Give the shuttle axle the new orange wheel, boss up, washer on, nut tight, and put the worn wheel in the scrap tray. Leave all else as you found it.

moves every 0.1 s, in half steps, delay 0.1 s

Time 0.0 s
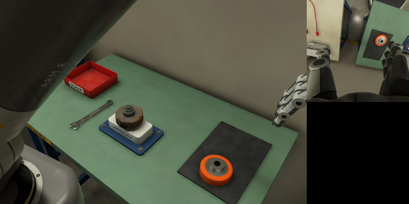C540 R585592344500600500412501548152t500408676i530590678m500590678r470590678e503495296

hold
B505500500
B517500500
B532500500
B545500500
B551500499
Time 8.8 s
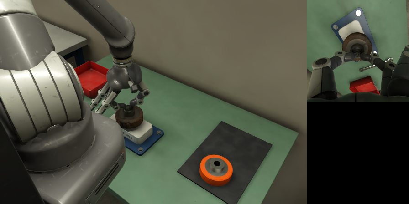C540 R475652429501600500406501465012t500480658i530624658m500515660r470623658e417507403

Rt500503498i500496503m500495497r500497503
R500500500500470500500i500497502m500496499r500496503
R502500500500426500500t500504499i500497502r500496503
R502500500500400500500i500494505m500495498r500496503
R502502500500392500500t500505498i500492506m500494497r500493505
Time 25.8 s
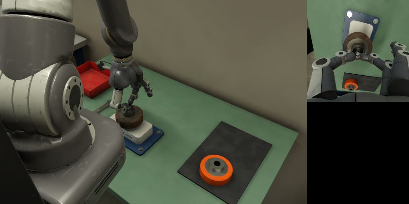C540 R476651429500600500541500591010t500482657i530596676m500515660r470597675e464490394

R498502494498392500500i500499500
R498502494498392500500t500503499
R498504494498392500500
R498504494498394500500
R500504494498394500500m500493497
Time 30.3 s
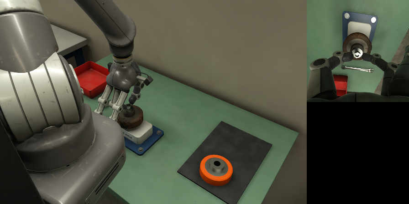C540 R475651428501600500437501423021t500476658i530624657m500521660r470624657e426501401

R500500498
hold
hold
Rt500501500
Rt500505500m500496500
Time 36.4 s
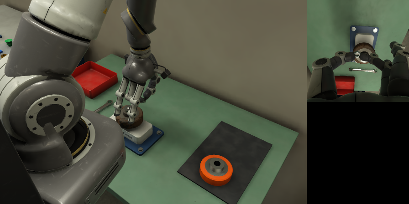C540 R492643427500600501435500424010t500481658i530596676m500514659r470596676e501491375

R604502493500538500500i500507497r500507497
R602506491500536500500i500506497r500506497
R606516489500536498500i500504498
R606526489500538498500i500503498r500503498
R604532491500538498500m500497499r500503498
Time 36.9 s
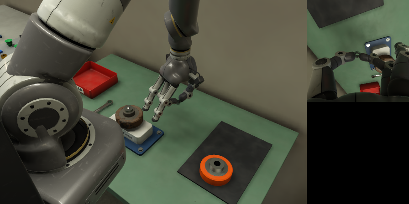C540 R521645425500600500412500452010t500481658i530606671m500514659r470606671e511496368

R604536491500536498500i500502498
R604540491500536500500i500502499r500502499
R600542493500534500500
R586546494500532498500
R566554494502526498500
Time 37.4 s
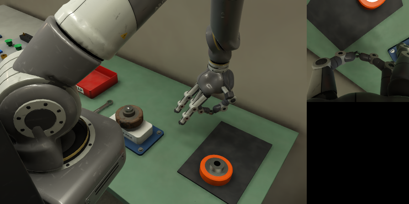C540 R549655423499600499401499485010t500481658i530610668m500514659r470610668e525509368

R538572497502514498500
R516586498
R504574500
R500552500
R498534500500500498500
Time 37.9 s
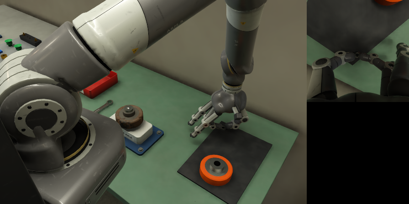C540 R559673422499600500400499498010t500481658i530610669m500514659r470610668e533525372

R498522500
R498510502
hold
Ri500501499r500501499
R500502498
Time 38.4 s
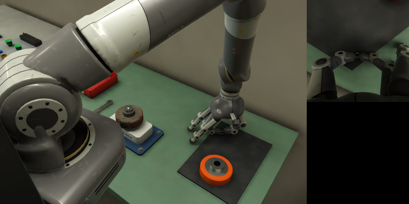C540 R559680422500600500400500498010t500481658i530610669m500514660r470610668e534528375

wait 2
Rt500501500m500498499
Rt500501500m500499500
Rt500498500m500502500
Rt500497500m500503500
Rt500495500m500505500
Rt500493500i500504498m500508500r500504498
Rt500495500i500509494r500509494
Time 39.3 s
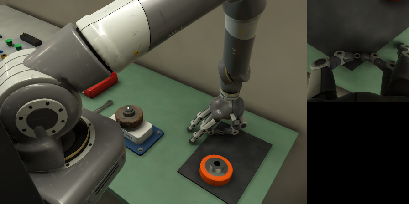C540 R559680422500600500400500498015t500479658i530611668m500517660r470611668e534529375

Ri500510492r500510492
Rt500499500r500507494
Ri500505496r500505496
R500492500
R500482500r500505496
R500462500i500505496r500503497
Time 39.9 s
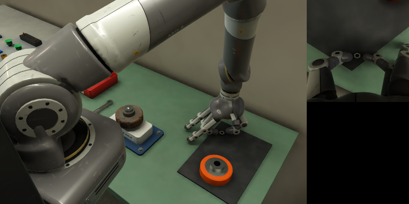C540 R559680422500600500400500498026t500474658i530620661m500523660r470622660e534528374

R500438502i500504496
R490420502i500503497r500502498
R474410505
R450418505t500492500m500509500r500504496
R424438506t500491500
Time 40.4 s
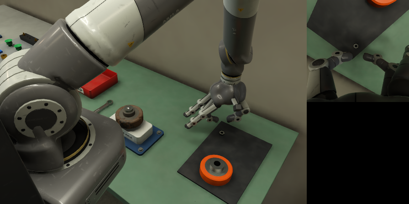C540 R557662422501600500400501498026t500474658i530625657m500523660r470622659e528515370

R406458507
R396466509
R396470509
R398474509
R400480507
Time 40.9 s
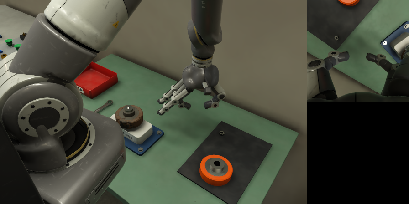C540 R532649424501600500400501498043t500465658i530625657m500532660r470622659e514499371

R398484507
R394488507
R394494509
R396498511
R396498513
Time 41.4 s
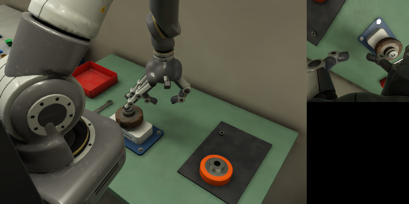C540 R503645426501600500400501498044t500465658i530625657m500532660r470622659e499491377

R398500509
R406502507
R428500504
R454498503
R476500503
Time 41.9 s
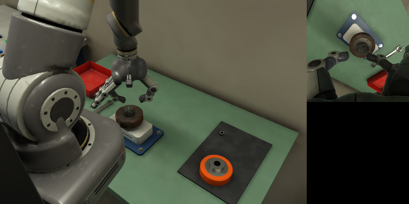C540 R478645428501600500400501498044t500465658i530625657m500532660r470622659e485488384

hold
hold
hold
hold
R500506500
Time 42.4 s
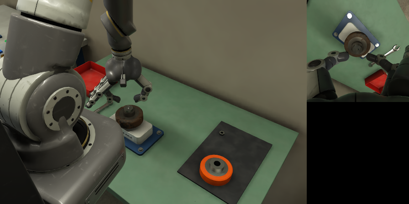C540 R475645429500600500400500498044t500465658i530625657m500532660r470622659e484488385

R500516500
R502528500
R502534500
R500530500
R500520500
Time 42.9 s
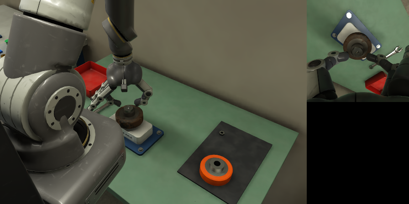C540 R475651429500600499400500498044t500465658i530625657m500532660r470622659e484492389

R500510498
hold
R500500500
Rt500502500m500496500r500503497
Rt500510500m500488500
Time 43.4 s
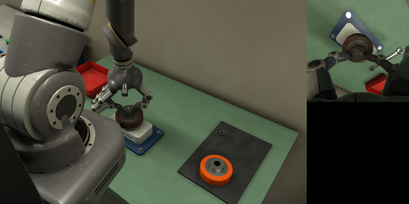C540 R475654429500600500400500498044t500465658i530625657m500532660r470622659e484494392

hold
Rt500502500m500500499r500503497
Rt500503499i500498502m500499499r500502498
Rt500500499i500500501m500497501r500504497
Rt500503500m500496501
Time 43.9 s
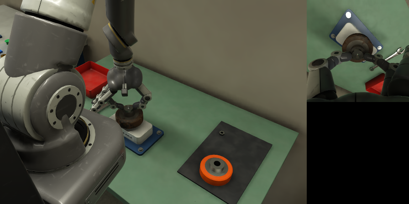C540 R475654429500600500400500498029t500472658i530624657m500524659r470620661e484494392

Rt500504500m500496501
Rt500505500m500500499
Rt500500499m500498499
Rt500502498i500499501m500493497r500496503
Rt500504497i500495504m500488495r500493506
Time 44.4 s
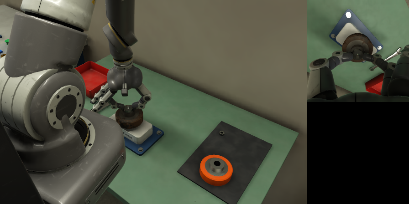C540 R475654429500600500400500498024t500475658i530623658m500522660r470624657e484493392

Rt500506497i500491507m500488495r500493506
R500496500t500508497i500491507m500488495r500492506
R500490500i500492506r500492506
R500482500i500492505r500492506
R500478500i500492505r500492505
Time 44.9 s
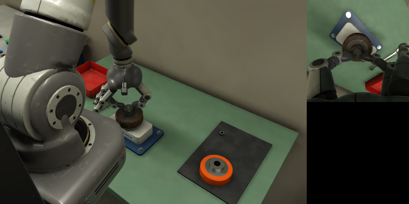C540 R475652429500600500400500498023t500474658i530612667m500520660r470613666e484493391

R500486500i500492505r500492505
Rt500507497i500492505m500489495r500492505
Ri500493504r500492505
Rr500494503
R502496500t500506497m500491496r500497501
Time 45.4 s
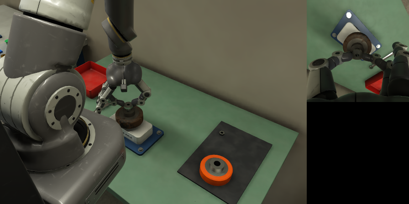C540 R475650429500600500400500498023t500474658i530600674m500520660r470601674e484491389

R502486500t500505498i500498501m500493497r500498500
R506476498t500504497i500498501m500494497r500497501
R530474489t500503498i500499500m500495498
R560476482i500500499r500501500
R585486476i500502498m500496498r500503498
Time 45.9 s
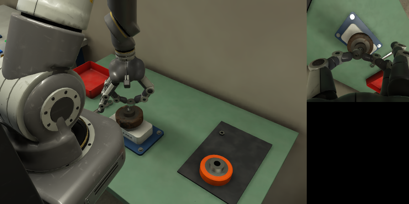C540 R479645427501600500400501498023t500474658i530598675m500520660r470597675e485489384

R601496471i500505497r500505497
R605500469i500506497r500506497
R603498469t500502499i500506497r500506497
R603504471i500505497r500505497
R601514471i500504498r500504498
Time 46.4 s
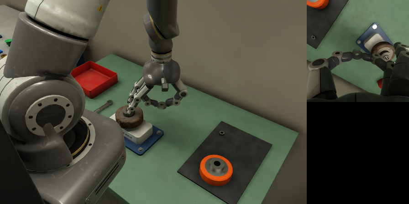C540 R507644420500600500400500497023t500474658i530604671m500520660r470604672e499489372

R601526473i500503498r500504498
R599534475i500503499
R595540473i500502499m500497499
R591546471r500501499
R583556476
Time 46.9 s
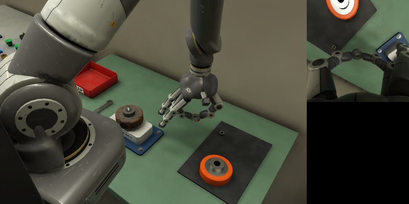C540 R534652412500600499400500498023t500474658i530609669m500520661r470609669e515497366

R573566480
R550580487
R524586493
R506574498
R500552500
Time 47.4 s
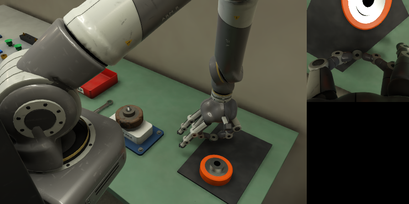C540 R548671408499600499400499498023t500474658i530609669m500520661r470609668e529515368

R500534502
R498522500
R500510502
hold
hold
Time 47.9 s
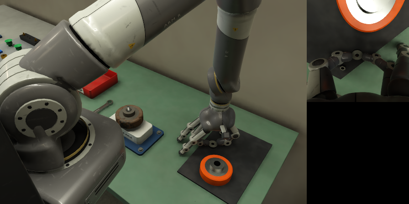C540 R548680409500600500400500498023t500474658i530609669m500520660r470609668e531521372

R500500500
hold
hold
hold
R500500500
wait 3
Rt500502499i500501499m500498499
Rt500501500i500501500m500499500
Rt500499500i500500501m500501500
Rt500497500i500499501m500503500
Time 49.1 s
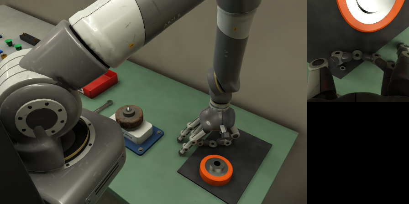C540 R548680409500600500400500498023t500474658i530610668m500520660r470609668e531521372

Rt500496500i500499500m500504500
Rt500493500i500501499m500508500r500504498
Rt500494500m500509500r500509494
Ri500514489r500511492
Ri500516488r500509493
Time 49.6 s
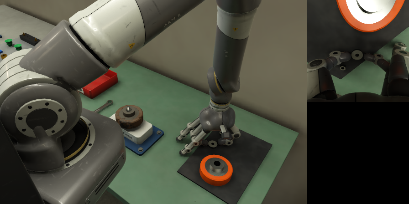C540 R548680409500600500400500498036t500468658i530607671m500528660r470614666e531521372

Ri500512491r500507494
R500498500
R500488500i500505496
R498472500i500505495r500503497
R496444500
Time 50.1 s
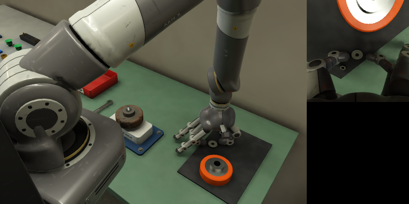C540 R549679409500600500400500498042t500466658i530620661m500531660r470622659e531520372

R490422502i500504496
R476410507i500503497
R458412511t500497501i500503497m500504502
R433424520t500493508m500513514
R413440527t500480518i500503497m500515516
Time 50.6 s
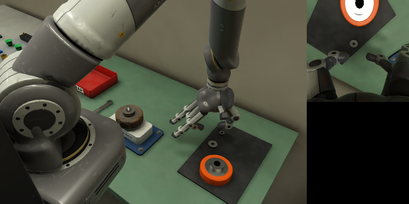C540 R545661409501600500400501498043t500466658i530620661m500532660r470622659e522504365

R405452529t500476516i500503497m500522513
R403458529t500473510i500503497m500525506
R399466529t500478503i500503497m500523502
R399474527i500504497
R397484531t500493499
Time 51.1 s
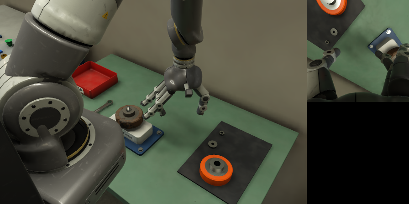C540 R520646416501600500400501498102t500437677i530617664m500562678r470622659e505491368

R393492533t500497499
R393498531i500505496
R397502527i500505496
R407500525i500504496
R421498520
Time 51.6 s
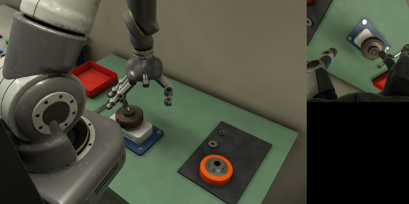C540 R491643424501600500400501498121t500427676i530621660m500571678r470622659e491487378

R444498514i500503497
R466500507i500503497
R484500504
R496500502
hold
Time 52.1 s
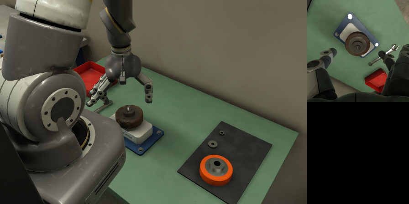C540 R475643428501600500400501498122t500427676i530621660m500571678r470622659e484487382

Ri500503497
hold
Rt500496501i500499501m500503501r500498502
Rt500494502i500490507m500508501r500491507
Rt500485501i500479513m500510501r500481513
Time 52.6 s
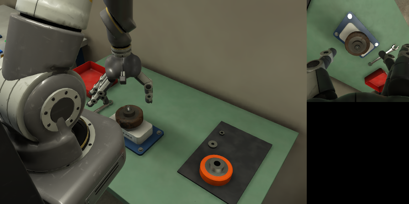C540 R475643429500600500400500498126t500424676i530619662m500574679r470621661e484487382

Rt500485500i500474514m500513500r500474515
Rt500490499m500511499
Rt500494499r500490504
Ri500496502r500496501
Rm500501500
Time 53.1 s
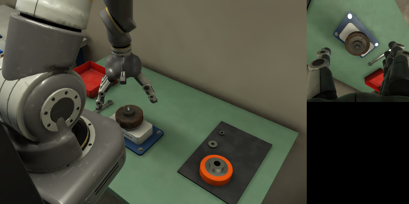C540 R475643428500600500400500498152t500408676i530592677m500590678r470593678e484487382

R500502500t500505499i500494500m500495500r500493500
R500510500t500512500i500487500m500488500r500487500
R500520500m500488500
R502538500t500509499i500489499m500489499r500489499
R502554500t500508500i500489500m500489500r500489500
R502560500t500507500i500495500m500496500r500495500
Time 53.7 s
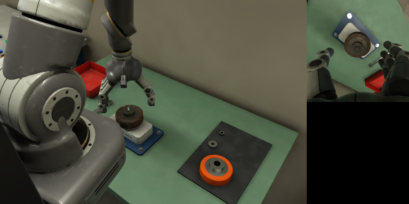C540 R475647429500600500400500498134t500419676i530577678m500577678r470577678e485490386

R500556502t500506499i500495500m500495500r500495500
R500540502t500499500i500498500m500499500r500498500
R500524500t500504502i500493501m500493501r500493501
R500510500t500503500i500499500m500499500r500499500
Rt500503500i500498500m500499500r500499500
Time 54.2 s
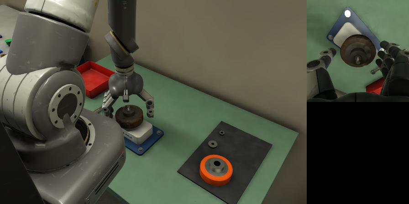C540 R475660429500600499400500498121t500425677i530569678m500569678r470569678e484498397

Rt500510500i500496500m500496500r500496500
Rt500502499i500496500m500497500r500497500
Rt500509499i500489500m500489500r500489500
Rt500509499i500488500m500489500r500489500
Ri500488500m500489500r500489500
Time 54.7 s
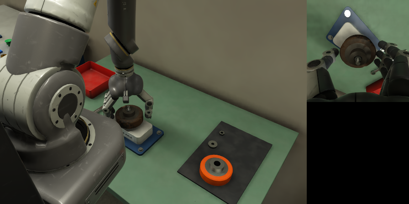C540 R475661429500600500400500498109t500432677i530564678m500565678r470565678e484498398

Rt500507500i500495500m500501500r500496500
Rt500495500i500496500r500495500
Rt500498500i500499500m500499500r500499500
Rt500507500i500495500m500493500r500495500
Rt500518499i500491499m500489499r500492499
Rt500522499i500489499m500487500r500490499
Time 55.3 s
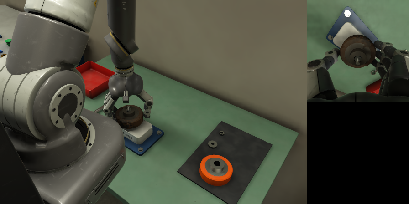C540 R475661429500600500400500498099t500437676i530552678m500559678r470552678e483498398

Ri500490499
R500496500t500523498i500485499m500483499r500488499
R500486500
R500468498
R500442498i500487498
R498420500
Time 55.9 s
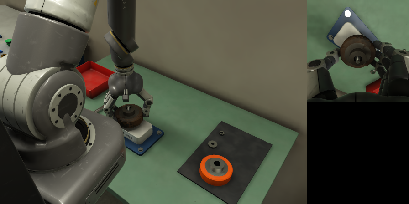C540 R475659429500600499400500498093t500441676i530548678m500557678r470548678e484497395

R496406504
R490412514500502500500
R471440545500508500500
R454470575500514500500
R443492594500516500500
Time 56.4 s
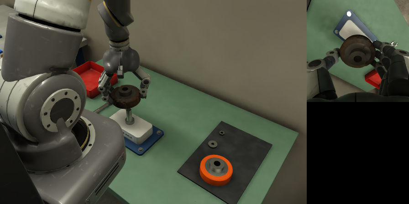C540 R472638433501600500400501500093t500441676i530548678m500557678r470548678e483486381

R441500596500516500500
R443504590500516500500
R445506588502516500500
R443508588502516500500
R443508590502516500500
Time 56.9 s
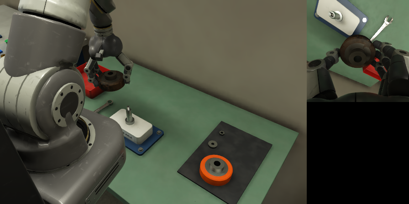C540 R457640458501600499401501516093t500441676i530548678m500557678r470548678e476495397

R443506590502516502500
R443506590502516502500
R443510590502516500500
R443514590502516500500
R441512590502516500500
